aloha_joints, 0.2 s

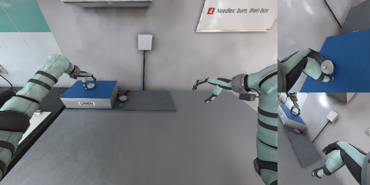R joints 46 44 17 117 107 -120 51, 514 -269 188, 20 26 -94, 86 41 30, 62, tips 13 2 105, 18 77 105, 3 77 105. L joints 74 54 -26 59 101 -92 10, 680 329 119, 0 -1 -100, -88 48 -1, 46, tips 12 -9 105, 18 -68 105, 3 -68 105. Torso joints 203. Base. Head 1 27. Camera 179 2 447, 79 2 -61, 2 -100 0
[1.291, 0.938, -0.457, 1.033, 1.764, -1.606, 0.176, 0.57, 0.012, -0.009, 0.105, 0.018, -0.068, 0.105, 0.003, -0.068, 0.105, 0.803, 0.769, 0.291, 2.035, 1.863, -2.099, 0.895, 0.77, 0.013, 0.002, 0.105, 0.018, 0.077, 0.105, 0.003, 0.077, 0.105, 0.203, 0.000, 0.000, 0.000, 0.025, 0.473]

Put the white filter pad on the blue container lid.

[1.290, 0.938, -0.456, 1.033, 1.763, -1.604, 0.176, 0.61, 0.013, -0.008, 0.105, 0.018, -0.069, 0.106, 0.003, -0.069, 0.105, 0.804, 0.769, 0.291, 2.035, 1.864, -2.099, 0.896, 0.77, 0.013, 0.002, 0.105, 0.018, 0.077, 0.105, 0.004, 0.077, 0.105, 0.203, 0.000, 0.000, 0.000, 0.027, 0.474]
